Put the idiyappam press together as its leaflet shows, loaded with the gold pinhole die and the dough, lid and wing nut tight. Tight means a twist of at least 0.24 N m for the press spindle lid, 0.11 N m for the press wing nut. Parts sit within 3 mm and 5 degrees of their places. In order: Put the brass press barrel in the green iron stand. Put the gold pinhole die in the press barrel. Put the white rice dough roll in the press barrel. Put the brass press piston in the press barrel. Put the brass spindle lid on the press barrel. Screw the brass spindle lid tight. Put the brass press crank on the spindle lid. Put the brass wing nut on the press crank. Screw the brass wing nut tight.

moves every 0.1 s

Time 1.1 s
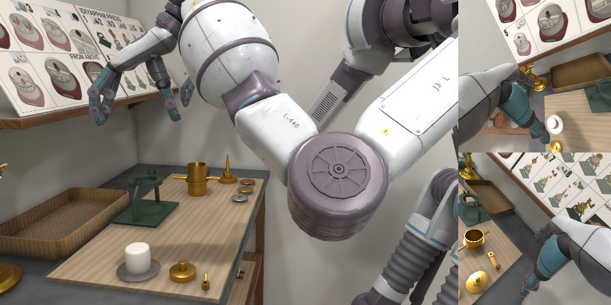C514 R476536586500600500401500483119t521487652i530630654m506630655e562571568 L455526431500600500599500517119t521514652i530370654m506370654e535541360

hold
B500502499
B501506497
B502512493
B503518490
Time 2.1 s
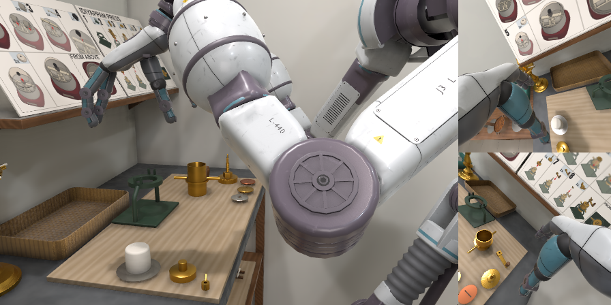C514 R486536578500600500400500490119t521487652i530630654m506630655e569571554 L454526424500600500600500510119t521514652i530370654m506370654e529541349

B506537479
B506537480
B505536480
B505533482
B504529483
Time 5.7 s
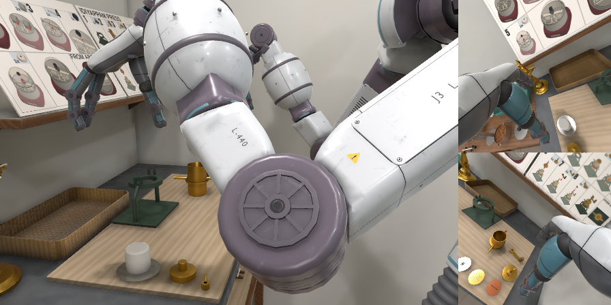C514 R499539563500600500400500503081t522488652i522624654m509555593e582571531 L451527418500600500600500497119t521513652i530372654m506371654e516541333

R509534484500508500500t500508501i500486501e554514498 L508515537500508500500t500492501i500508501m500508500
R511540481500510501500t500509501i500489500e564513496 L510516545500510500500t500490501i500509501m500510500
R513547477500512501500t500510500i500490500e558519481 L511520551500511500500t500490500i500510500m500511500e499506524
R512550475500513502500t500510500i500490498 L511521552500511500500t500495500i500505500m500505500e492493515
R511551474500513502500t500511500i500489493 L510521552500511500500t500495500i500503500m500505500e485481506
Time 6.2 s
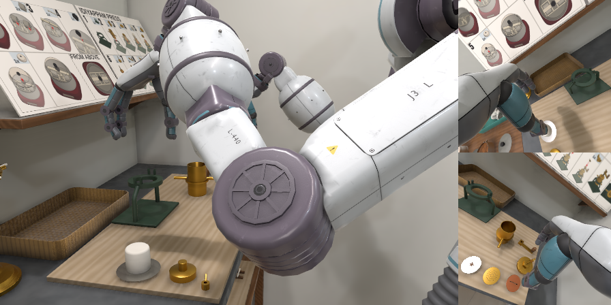C514 R505562553499600500403499523057t522503653i522604653m509554593e608580524 L456537443500600499598499479095t522500653i530385655m506384654e515542343

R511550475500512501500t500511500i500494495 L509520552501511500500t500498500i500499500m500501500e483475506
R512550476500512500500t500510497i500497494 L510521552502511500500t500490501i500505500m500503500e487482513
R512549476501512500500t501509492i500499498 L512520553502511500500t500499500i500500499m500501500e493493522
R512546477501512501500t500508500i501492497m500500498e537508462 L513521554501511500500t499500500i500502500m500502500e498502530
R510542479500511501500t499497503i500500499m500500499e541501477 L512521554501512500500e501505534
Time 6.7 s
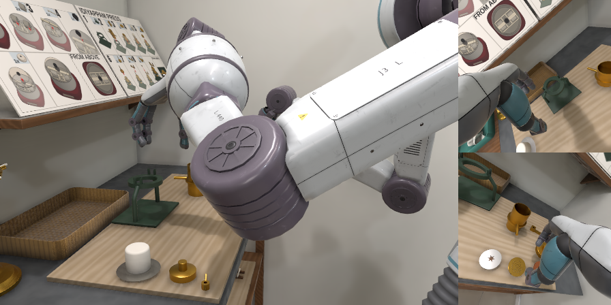C514 R511586540498600501410498544038t522517650i523595646m509555592e626589500 L461548470500600499592499460088t521496653i530387655m506387654e509535353

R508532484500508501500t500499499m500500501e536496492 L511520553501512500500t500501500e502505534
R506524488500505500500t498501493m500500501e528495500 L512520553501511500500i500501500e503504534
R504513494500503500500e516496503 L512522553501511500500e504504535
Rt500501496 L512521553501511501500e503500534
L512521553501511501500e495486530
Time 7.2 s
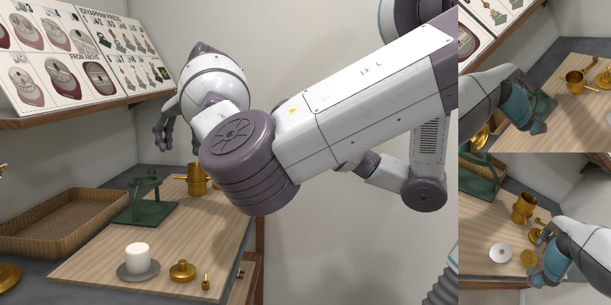C514 R513595536498600501414498550039t521517645i522599646m509555593e638588498 L467559498500600499582499443088t521496654i530388655m506387654e509535372

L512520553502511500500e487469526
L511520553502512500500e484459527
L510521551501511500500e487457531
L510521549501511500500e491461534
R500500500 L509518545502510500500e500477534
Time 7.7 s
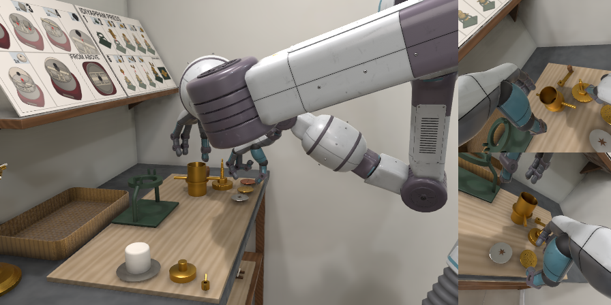C514 R513595536498600501414498550039t522517644i522599646m509555593e638588498 L472570524500600498569499427088t521496654i530388655m506387654e503516389

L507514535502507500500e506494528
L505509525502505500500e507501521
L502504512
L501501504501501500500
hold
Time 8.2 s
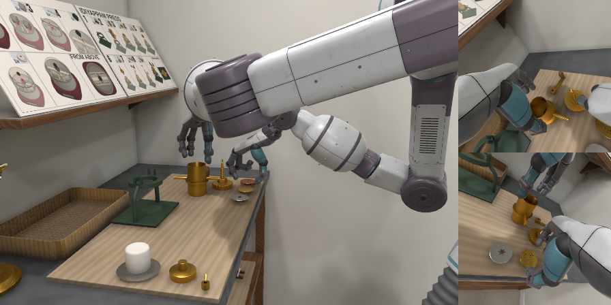C514 R513595536498600501414498550039t522517644i522599646m509555593e638588498 L474573533500600500564500423088t521496654i530388655m506387654e505514398

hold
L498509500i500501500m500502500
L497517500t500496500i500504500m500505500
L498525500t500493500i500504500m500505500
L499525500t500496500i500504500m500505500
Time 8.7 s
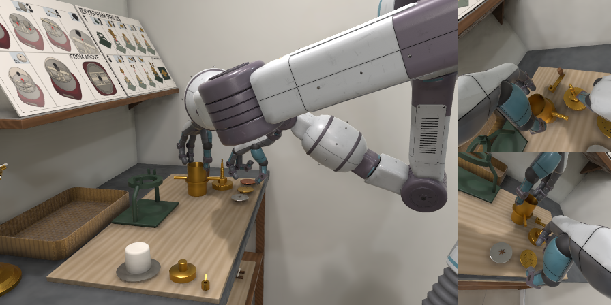C514 R513595536498600501414498550039t522517644i522599646m509555593e638588498 L473580533500600500564500423079t522492654i530392655m506392654e506518399

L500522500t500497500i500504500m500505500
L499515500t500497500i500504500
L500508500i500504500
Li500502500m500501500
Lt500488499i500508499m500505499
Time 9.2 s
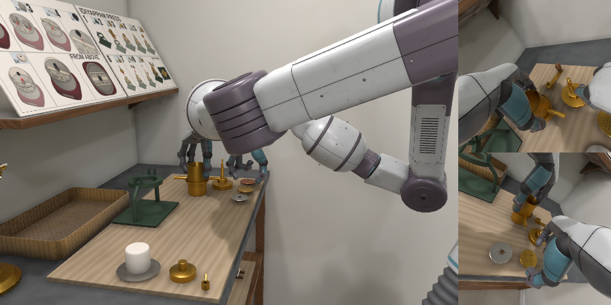C514 R513595536498600501414498550039t522517644i522599646m509555593e638588498 L473586533500600500564500423071t522488653i530397655m506396654e508521399

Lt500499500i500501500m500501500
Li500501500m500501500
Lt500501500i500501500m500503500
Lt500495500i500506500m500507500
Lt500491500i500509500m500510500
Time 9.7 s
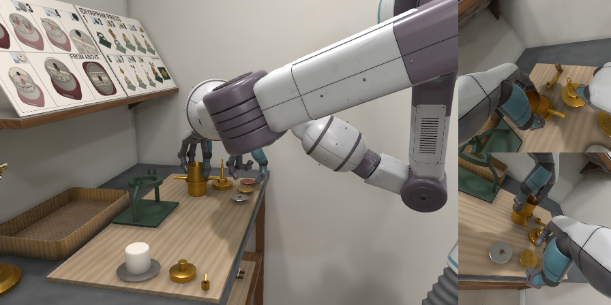C514 R513595536498600501414498550039t522517644i522599646m509555593e638588498 L473586533500600500564500423059t522483653i530403654m506403654e508521399

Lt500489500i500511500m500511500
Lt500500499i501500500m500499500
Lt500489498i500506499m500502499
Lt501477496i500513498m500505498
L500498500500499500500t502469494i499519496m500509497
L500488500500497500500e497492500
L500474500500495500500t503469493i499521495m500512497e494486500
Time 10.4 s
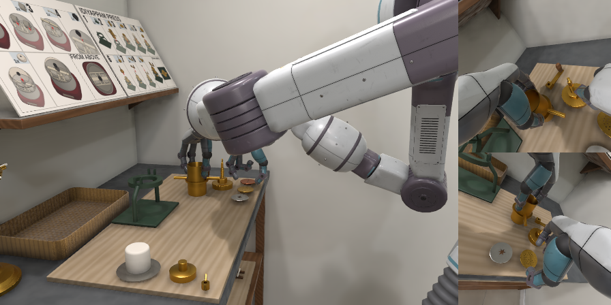C514 R513595536498600501414498550039t522517644i522599646m509555593e638588498 L473585533500600500565500424053t521479653i530406654m506406654e508521399

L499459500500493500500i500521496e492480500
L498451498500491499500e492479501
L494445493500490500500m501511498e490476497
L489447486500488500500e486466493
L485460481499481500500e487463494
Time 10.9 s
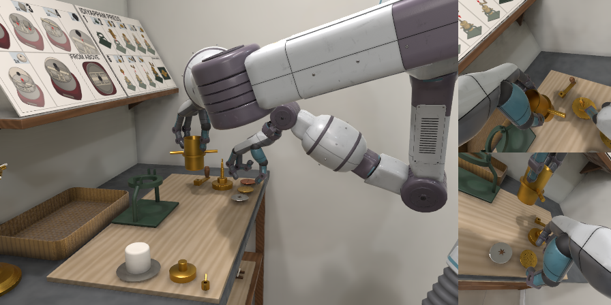C514 R513595536498600501414498550039t522517644i522599646m509555593e638588498 L470561530500600501577500436053t522479653i531406655m506406655e503509397

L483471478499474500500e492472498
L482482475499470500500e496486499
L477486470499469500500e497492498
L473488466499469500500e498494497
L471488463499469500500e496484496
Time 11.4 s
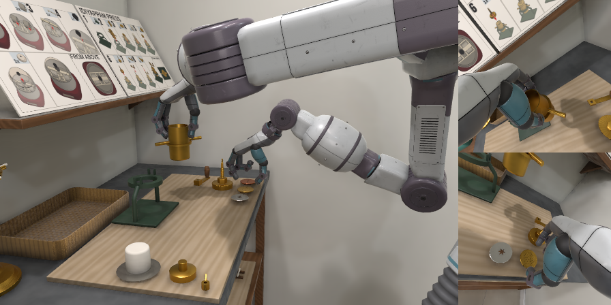C514 R513595537498600501414498550039t522517644i522599646m509555593e638588498 L460551516500600501598500482053t522479653i531406655m506406655e500501395

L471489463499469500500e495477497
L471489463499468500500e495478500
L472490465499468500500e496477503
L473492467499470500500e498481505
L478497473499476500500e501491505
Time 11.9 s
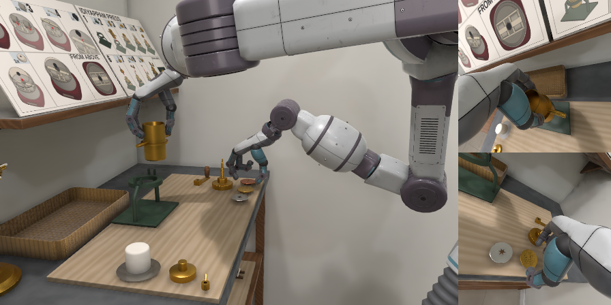C514 R513595536498600501414498550039t522517644i522599646m509555593e638588498 L445546497500600501593499537053t522479653i531406655m506406655e497491394

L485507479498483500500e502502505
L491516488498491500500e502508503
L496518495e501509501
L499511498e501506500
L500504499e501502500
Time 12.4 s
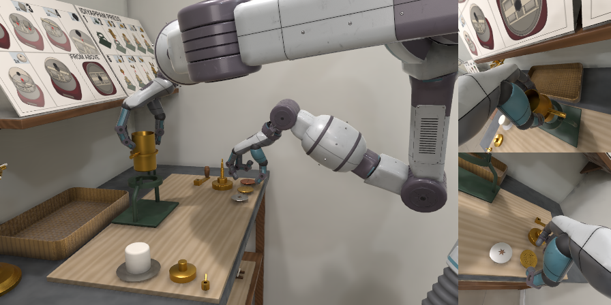C514 R513595536498600501414498550039t522517644i522599646m509555593e638588498 L441553491500600500586500551053t522479653i531406655m506406655e498494395

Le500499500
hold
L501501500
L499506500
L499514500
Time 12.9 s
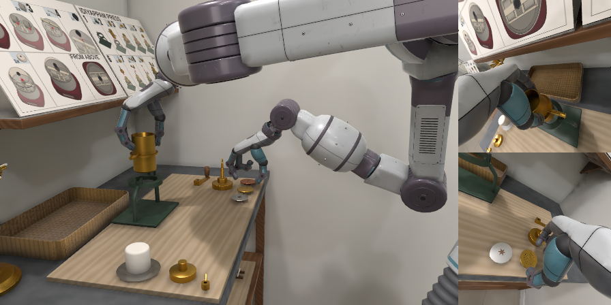C514 R513595536498600501414498550039t522517644i522599646m509555593e638588498 L441554491500600500586500551053t522479653i531406655m506406655e498494395

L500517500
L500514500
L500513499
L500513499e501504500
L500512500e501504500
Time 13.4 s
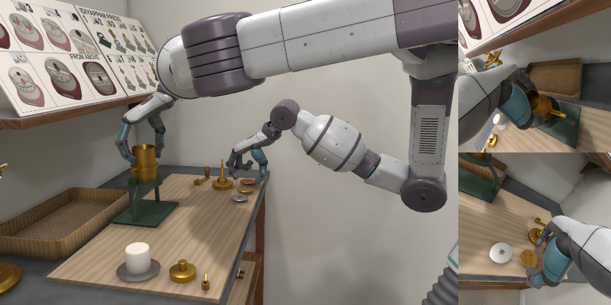C514 R513595536498600501414498550039t522517644i522599646m509555593e638588498 L441562491500600500586500551053t522479653i531406655m506406655e499499395

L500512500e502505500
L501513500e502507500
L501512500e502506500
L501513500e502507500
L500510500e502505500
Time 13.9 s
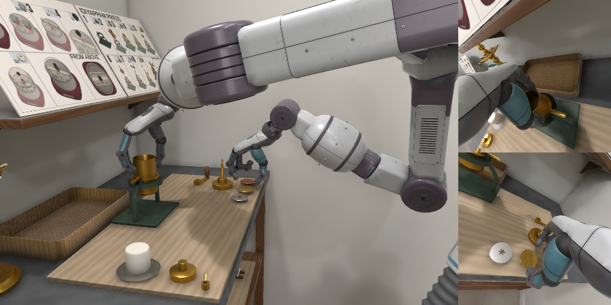C514 R513595536498600501414498550039t522517644i522599646m509555593e638588498 L441570491500600500586500551053t522479653i531406655m506406655e500502396

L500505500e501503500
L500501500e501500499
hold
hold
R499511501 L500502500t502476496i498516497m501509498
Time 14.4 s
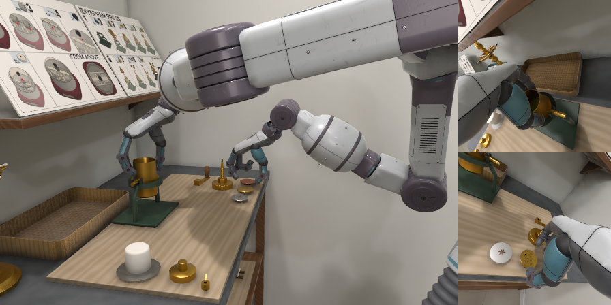C514 R513595536498600501414498550039t522517644i522599646m509555593e638588498 L441571491500600500586500551053t522479653i531406655m506406655e501503396

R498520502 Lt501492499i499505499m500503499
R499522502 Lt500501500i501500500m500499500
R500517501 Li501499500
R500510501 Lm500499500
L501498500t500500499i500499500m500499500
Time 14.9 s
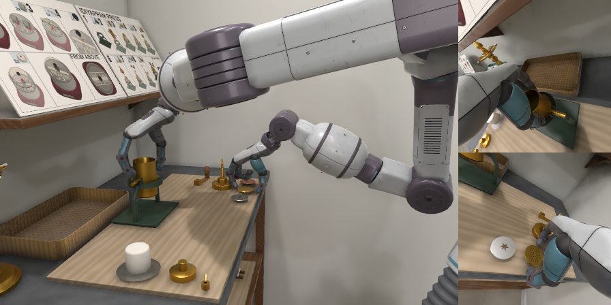C514 R513603537498600501414498550039t522517644i522599646m509555593e640588496 L441571491500600500586500551057t522482653i531404655m506404655e501503396

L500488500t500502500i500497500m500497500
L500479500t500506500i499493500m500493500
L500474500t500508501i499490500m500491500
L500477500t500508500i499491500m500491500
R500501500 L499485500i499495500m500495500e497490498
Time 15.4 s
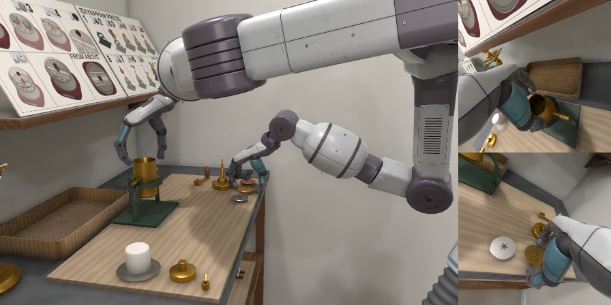C514 R512603537498600501414498550039t522517644i522599646m509555593e640588496 L441562491500600500586500551074t522489653i530394655m505395655e499499395

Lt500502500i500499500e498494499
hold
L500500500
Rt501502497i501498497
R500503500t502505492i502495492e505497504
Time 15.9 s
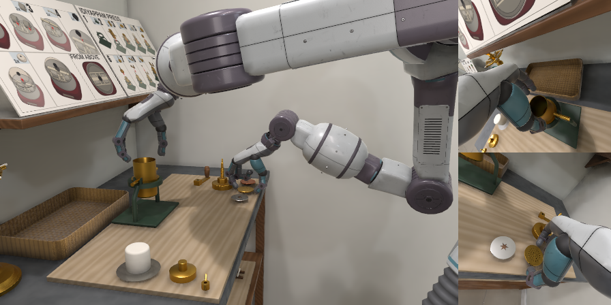C514 R513603537498600501414498550037t522519643i523597644m509555593e640588496 L441561491500600500586500551078t522491653i530393655m505393655e499498395

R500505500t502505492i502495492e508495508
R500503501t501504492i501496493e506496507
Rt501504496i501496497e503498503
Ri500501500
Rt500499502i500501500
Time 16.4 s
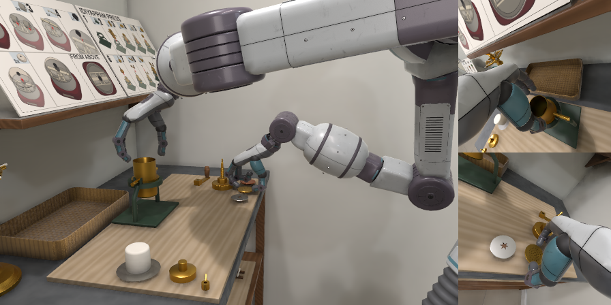C514 R512604537498600501414498550028t524525634i524593636m509555593e642586499 L441561491500600500586500551078t522491653i530393655m505393655e499497395

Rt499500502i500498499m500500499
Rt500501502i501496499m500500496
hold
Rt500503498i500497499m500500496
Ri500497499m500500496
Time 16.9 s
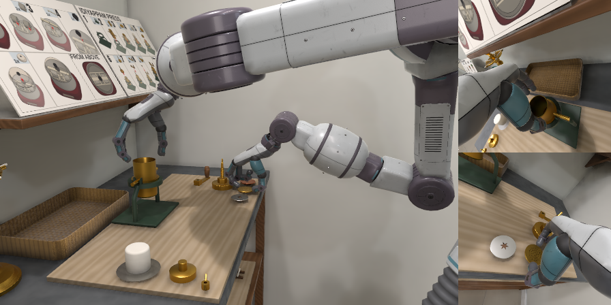C514 R513604537498600501414498550028t524525635i525591635m509555588e642586499 L441561491500600500586500551078t522491653i530393655m505393655e499497395

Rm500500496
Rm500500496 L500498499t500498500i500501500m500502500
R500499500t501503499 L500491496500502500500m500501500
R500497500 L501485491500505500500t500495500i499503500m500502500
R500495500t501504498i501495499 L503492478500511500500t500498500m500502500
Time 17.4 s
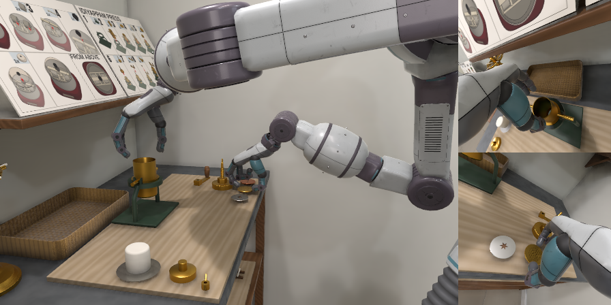C514 R512604537498600501414498550028t524525634i525591635m509555584e642586499 L441556489500600500589500546073t522488653i530395655m505394655e498496392

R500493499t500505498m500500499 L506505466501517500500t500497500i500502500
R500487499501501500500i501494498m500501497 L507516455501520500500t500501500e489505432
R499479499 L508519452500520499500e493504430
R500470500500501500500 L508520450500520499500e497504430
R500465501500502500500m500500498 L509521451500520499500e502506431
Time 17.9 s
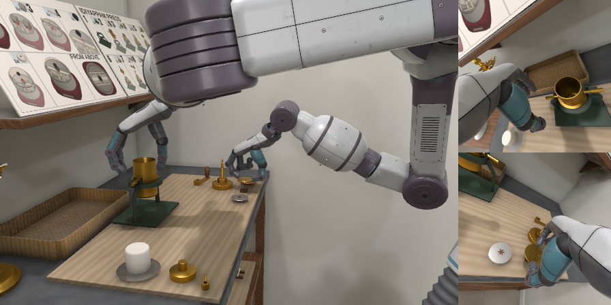C514 R513594537498600501414497552028t524525634i525591635m509556581e639587501 L445565466499600500599501513072t522488653i530396655m505396655e494498360

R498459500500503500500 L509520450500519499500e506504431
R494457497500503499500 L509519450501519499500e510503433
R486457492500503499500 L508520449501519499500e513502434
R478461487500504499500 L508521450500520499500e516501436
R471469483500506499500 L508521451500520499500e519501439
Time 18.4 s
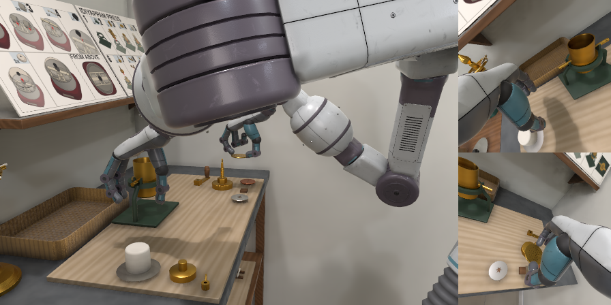C514 R506573533498600501418497557028t524525634i525591635m509556579e623587507 L450575440499600499598501478072t522489653i530396655m505396655e500499326

R466476479500509499500 L507520451500519499500e522499442
R462482476500509500500 L507518454501518499500e522497448
R461485475500508500500 L507516458501516499500e521496455
R461488475500507500500 L505513467501513499500
R461487476500507500500 L503509477500509499500
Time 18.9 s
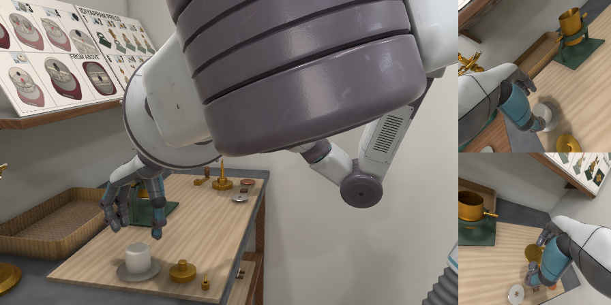C514 R487564521498600501427498569028t524525634i525591635m509556579e595587504 L454582420499600500588501452072t522489653i530396655m505396655e511498302

R461489476500507500500 L502506489
R461490476500507500500
R461490476501507500500
R461488476501507500500
R461488475500507500500
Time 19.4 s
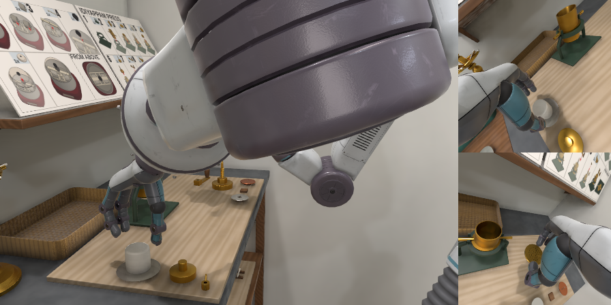C514 R467559508499600502437498578028t524525634i525591635m509556579e571583496 L454583418500600500587500450072t522489653i530396655m505396655e512497299

R461488475500507500500
R461488476500507500500e460484483
R462488477500507501500e462483484
R463491477500507501500
R466496477500507500500 L500500500
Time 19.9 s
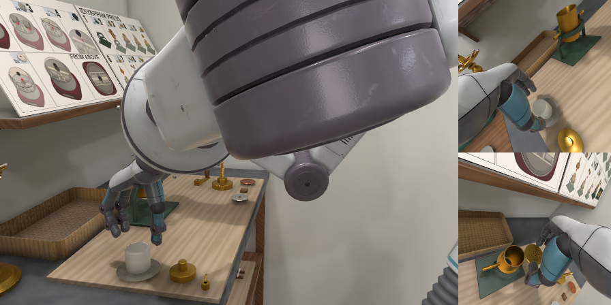C514 R448554495499600502448498585028t524525634i525591635m509556579e550575486 L455584418500600500587500450072t522489653i530396655m505396655e512497299

R474507482
R485518490500502501500
R495523496
R499518500
R500510501
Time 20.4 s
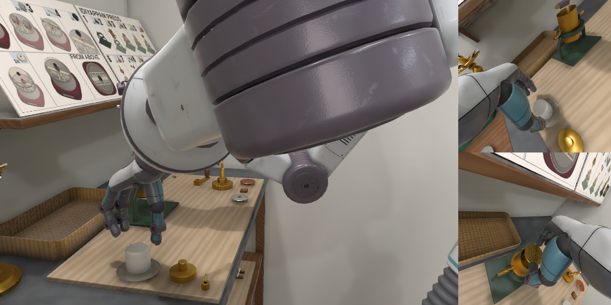C514 R442562491499600502450498587028t524525634i525591635m509556579e547574480 L454583418500600500587500450072t522489653i530396655m505396655e512497299

hold
hold
hold
R501503500
R501505500
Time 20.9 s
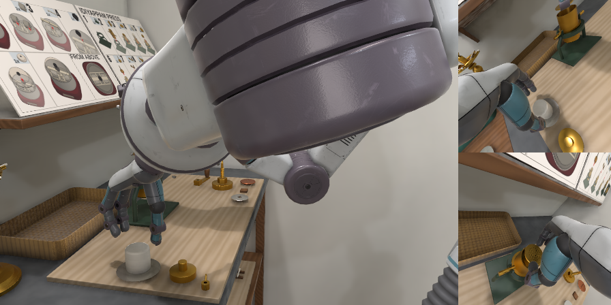C514 R442563491499600502450498587028t524525634i525591635m509556579e548575480 L454583418500600500587500450072t522489653i530396655m505396655e512497299

R501507500
R501505500
R501503500
R500501500
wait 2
Rt500503499i501494498
Rt500501500i500498500
Rt500499500i500501500
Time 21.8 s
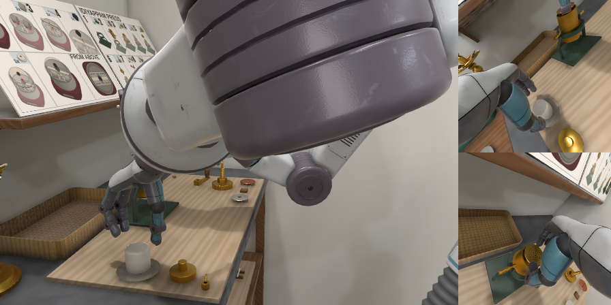C514 R442565491499600502450498587028t524525634i525591635m509556579e550576480 L454583418500600500587500450072t522489653i530396655m505396655e512497299

hold
Rt500499500i500502500
Rt500496504i499504504m500499505
Rt498493510i498506510m500498509
Rt496494510i498506511m500498509
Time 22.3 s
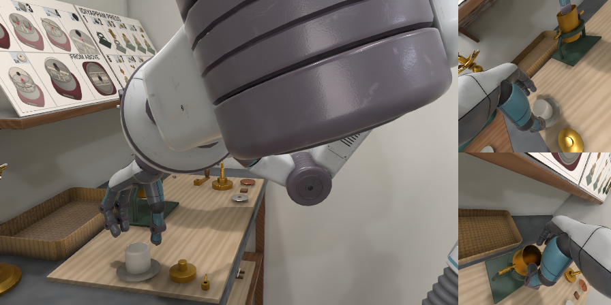C514 R442565491499600502450498587034t524521638i523596641m509554584e550576480 L454583418500600500587500450072t522489653i530396655m505396655e512497299

Rt495496508m500500507
Rt498500502i499501502m500501505
hold
Rt502500500
R500499500t502498501m500500501
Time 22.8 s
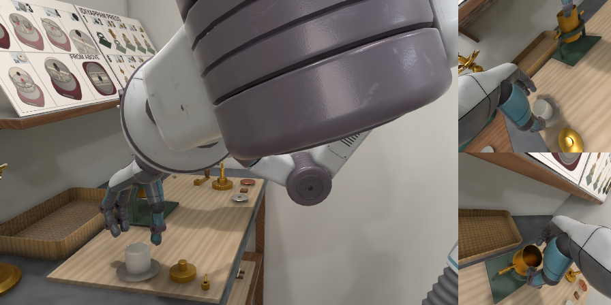C514 R442565491499600502450498587039t521518645i522600647m509554592e550576480 L454583418500600500587500450072t522489653i530396655m505396655e512497299

R500494500
R500489500t500499500
R500486500
R500488500
R500493500
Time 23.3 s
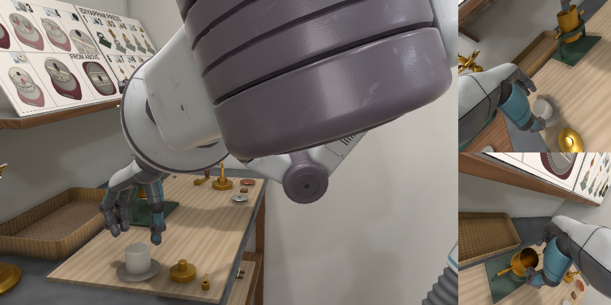C514 R442559491498600502450498587040t522516646i522600647m509554593e547574480 L454583418500600500587500450072t522489653i530396655m505396655e512497299

R500497500
hold
hold
hold
Rt501497502i500504503m500500505
Rt502489506i502514507m499504525
